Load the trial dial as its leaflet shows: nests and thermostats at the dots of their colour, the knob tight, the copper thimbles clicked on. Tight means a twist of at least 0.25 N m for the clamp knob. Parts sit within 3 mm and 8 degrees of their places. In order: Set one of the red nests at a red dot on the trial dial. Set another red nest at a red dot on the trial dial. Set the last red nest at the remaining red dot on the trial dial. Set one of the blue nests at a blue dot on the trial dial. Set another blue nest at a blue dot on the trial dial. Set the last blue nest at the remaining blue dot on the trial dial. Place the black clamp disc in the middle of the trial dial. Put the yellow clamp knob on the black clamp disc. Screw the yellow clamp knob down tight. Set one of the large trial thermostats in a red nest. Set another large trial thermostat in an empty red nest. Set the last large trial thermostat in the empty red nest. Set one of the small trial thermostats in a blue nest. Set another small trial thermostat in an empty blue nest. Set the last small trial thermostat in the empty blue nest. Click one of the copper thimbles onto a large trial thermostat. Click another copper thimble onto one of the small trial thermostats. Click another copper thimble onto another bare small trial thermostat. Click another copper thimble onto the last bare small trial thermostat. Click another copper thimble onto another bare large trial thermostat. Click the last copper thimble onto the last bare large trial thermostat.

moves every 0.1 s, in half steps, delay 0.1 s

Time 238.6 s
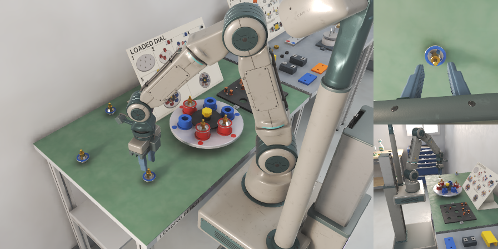C541 R471706439500600499544501590036e535588431

hold
hold
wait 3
R501500503
hold
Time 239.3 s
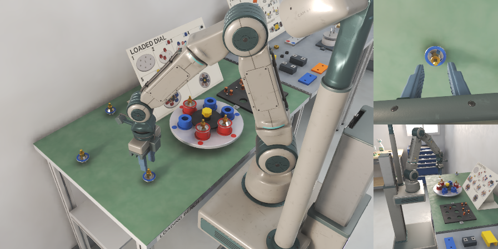C541 R471706439500600500544500590036e535588430

hold
hold
R499524497
R499546497
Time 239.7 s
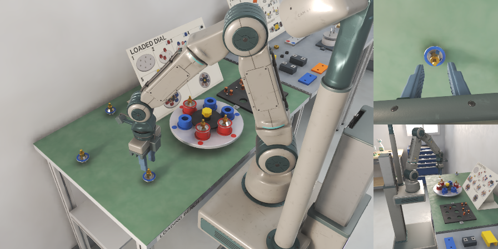C541 R471706439500600500544500590036e534588431

R499552497
R501538498500500500490
R503522499
R500508500499500502474
